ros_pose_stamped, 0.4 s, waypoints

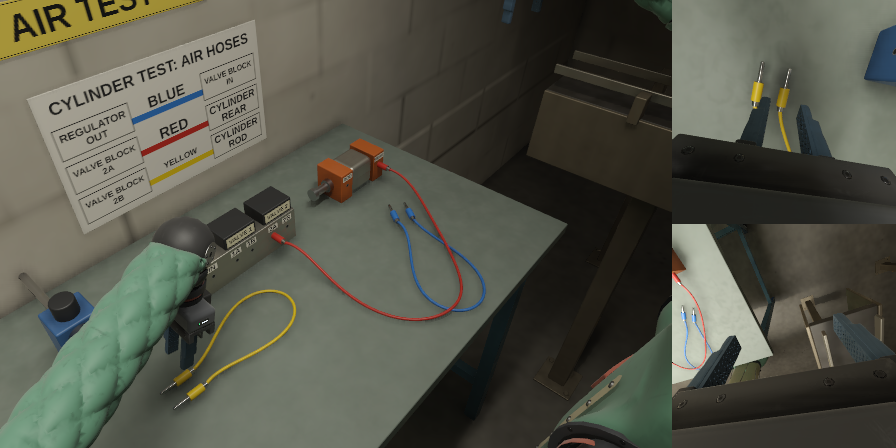R 739 -624 375, 0 1 -100, 0 -100 -1, 110. L 650 367 71, -2 26 -97, 100 9 0, 33. Camera 102 510 783, 57 -50 -65, -66 -75 0
right_pose: {position: {x: 0.7389, y: -0.6237, z: 0.3749}, orientation: {x: -1.000, y: 0.000, z: -0.001, w: 0.003}}
right_gripper: {position: 0.1100}
left_pose: {position: {x: 0.6500, y: 0.3674, z: 0.0709}, orientation: {x: -0.667, y: -0.733, z: -0.088, w: 0.097}}
left_gripper: {position: 0.0327}

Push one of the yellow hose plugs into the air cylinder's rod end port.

right_pose: {position: {x: 0.7386, y: -0.6236, z: 0.3751}, orientation: {x: -1.000, y: 0.000, z: -0.002, w: 0.003}}
left_pose: {position: {x: 0.6491, y: 0.3673, z: 0.0146}, orientation: {x: -0.671, y: -0.730, z: -0.089, w: 0.098}}
